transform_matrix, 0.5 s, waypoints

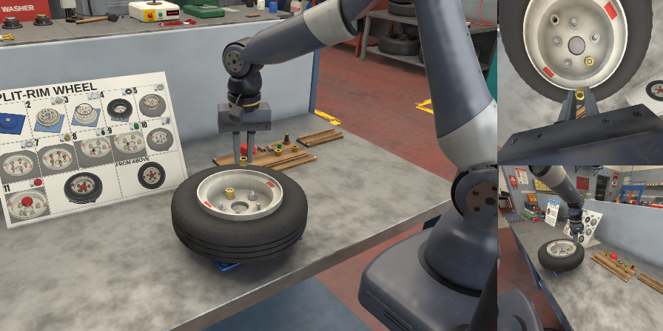R 493 205 140, 0 0 -100, 44 90 0, 16. Base. Camera -202 661 573, 73 -49 -48, -55 -83 2
matrix: -0.896 0.444 0.004 0.493 0.444 0.896 -0.003 0.205 -0.005 -0.001 -1.000 0.140; gripper: 0.016
base: 0.000 0.000 0.000

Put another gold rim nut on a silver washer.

matrix: -0.947 -0.323 0.000 0.408 -0.323 0.947 -0.002 0.271 0.000 -0.002 -1.000 0.133; gripper: 0.000
base: 0.000 -0.001 0.000
